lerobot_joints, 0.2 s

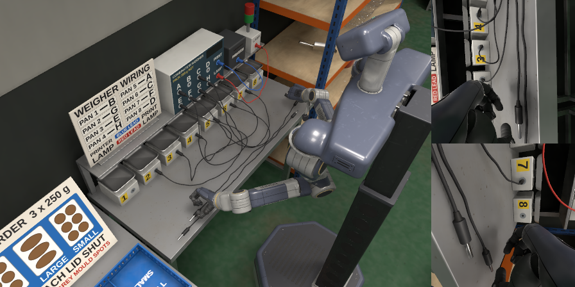R joints 89 -17 -47 107 4 -41 -78, 414 -431 34, 14 -69 -71, 98 20 0, 13, tips 17 27 106, 17 67 108, 6 43 74, -10 40 66, -21 39 60. L joints 88 -25 -35 112 33 -57 -121, 400 363 32, 41 58 -71, -82 57 0, 13, tips 18 -28 107, 18 -67 108, 6 -44 74, -10 -41 66, -21 -39 59. Torso joints 589. Base. Camera -145 917 1236, 42 -53 -74, -79 -62 -1
{"right_j1.pos": 88.8, "right_j2.pos": -16.6, "right_j3.pos": -47.1, "right_j4.pos": 106.5, "right_j5.pos": 3.8, "right_j6.pos": -40.9, "right_j7.pos": -77.9, "right_grip.pos": 14, "right_thumb_x.pos": 16.9, "right_thumb_y.pos": 27.0, "right_thumb_z.pos": 106.1, "right_index_x.pos": 17.4, "right_index_y.pos": 67.0, "right_index_z.pos": 107.7, "right_middle_x.pos": 6.1, "right_middle_y.pos": 43.3, "right_middle_z.pos": 73.9, "right_ring_x.pos": -9.8, "right_ring_y.pos": 40.1, "right_ring_z.pos": 66.4, "right_little_x.pos": -20.9, "right_little_y.pos": 39.3, "right_little_z.pos": 59.6, "left_j1.pos": 87.6, "left_j2.pos": -25.3, "left_j3.pos": -34.9, "left_j4.pos": 112.1, "left_j5.pos": 32.6, "left_j6.pos": -56.6, "left_j7.pos": -120.7, "left_grip.pos": 13, "left_thumb_x.pos": 17.8, "left_thumb_y.pos": -27.6, "left_thumb_z.pos": 106.6, "left_index_x.pos": 17.7, "left_index_y.pos": -66.6, "left_index_z.pos": 108.2, "left_middle_x.pos": 6.5, "left_middle_y.pos": -43.8, "left_middle_z.pos": 74.3, "left_ring_x.pos": -9.7, "left_ring_y.pos": -40.5, "left_ring_z.pos": 65.5, "left_little_x.pos": -20.9, "left_little_y.pos": -39.1, "left_little_z.pos": 59.2, "t1.pos": 589.4, "forward.pos": 0.0, "left.pos": 0.0, "turn_left.pos": 0.0}

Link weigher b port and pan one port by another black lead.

{"right_j1.pos": 88.5, "right_j2.pos": -16.5, "right_j3.pos": -46.6, "right_j4.pos": 106.2, "right_j5.pos": 4.4, "right_j6.pos": -40.6, "right_j7.pos": -78.5, "right_grip.pos": 14, "right_thumb_x.pos": 17.3, "right_thumb_y.pos": 27.2, "right_thumb_z.pos": 106.1, "right_index_x.pos": 17.0, "right_index_y.pos": 66.8, "right_index_z.pos": 107.7, "right_middle_x.pos": 5.8, "right_middle_y.pos": 43.2, "right_middle_z.pos": 74.1, "right_ring_x.pos": -9.8, "right_ring_y.pos": 40.0, "right_ring_z.pos": 66.3, "right_little_x.pos": -21.5, "right_little_y.pos": 39.1, "right_little_z.pos": 58.9, "left_j1.pos": 87.5, "left_j2.pos": -25.3, "left_j3.pos": -34.8, "left_j4.pos": 111.8, "left_j5.pos": 32.8, "left_j6.pos": -56.4, "left_j7.pos": -121.0, "left_grip.pos": 13, "left_thumb_x.pos": 17.7, "left_thumb_y.pos": -28.0, "left_thumb_z.pos": 106.6, "left_index_x.pos": 17.7, "left_index_y.pos": -66.7, "left_index_z.pos": 108.2, "left_middle_x.pos": 6.1, "left_middle_y.pos": -43.8, "left_middle_z.pos": 74.0, "left_ring_x.pos": -9.7, "left_ring_y.pos": -40.7, "left_ring_z.pos": 65.2, "left_little_x.pos": -21.4, "left_little_y.pos": -39.2, "left_little_z.pos": 59.1, "t1.pos": 589.4, "forward.pos": 0.0, "left.pos": 0.0, "turn_left.pos": 0.0}
